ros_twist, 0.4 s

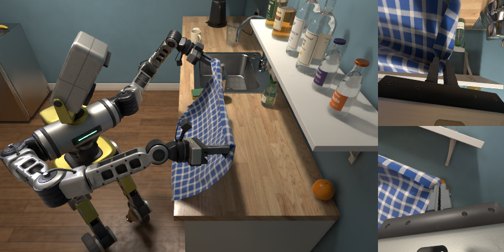R 576 238 1208, 54 82 -17, 78 -41 47, 2. L 202 614 1212, 68 53 -51, -55 82 13, 12. Camera 859 -202 1775, -52 52 -68, 71 71 0

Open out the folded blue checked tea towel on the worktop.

right_twist: {linear: {x: 0.042, y: 0.042, z: 0.002}, angular: {x: 0.21, y: -0.13, z: 0.00}}
right_gripper: {position: 0.000}
left_twist: {linear: {x: 0.043, y: 0.045, z: 0.005}, angular: {x: -0.05, y: -0.03, z: -0.02}}
left_gripper: {position: 0.006}
